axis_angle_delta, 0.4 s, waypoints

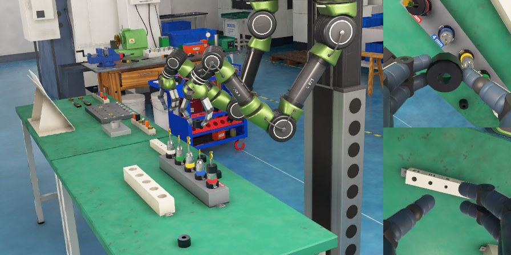R 424 -475 201, 0 0 -100, -34 94 0, 26, tips 0 -22 145, 12 21 147, -12 21 146. L 534 30 272, 0 1 -100, 69 -73 0, 32, tips 0 23 145, 12 -25 147, -12 -26 147. Base. Camera 1300 1588 781, -41 -86 -29, -89 45 -6

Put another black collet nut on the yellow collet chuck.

right position: 0.0 0.0 0.0; gripper: 2.7; index: 0.0 0.0 0.0; middle: 0.0 0.0 0.0
left position: 0.1 -8.5 -2.8; rotation: -0.03 0.01 -1.00 11.7; gripper: 1.7; thumb: 0.0 -1.0 -0.3; index: 0.0 0.9 -0.2; middle: 0.0 1.0 -0.2
base: 0.0 0.0 0.0
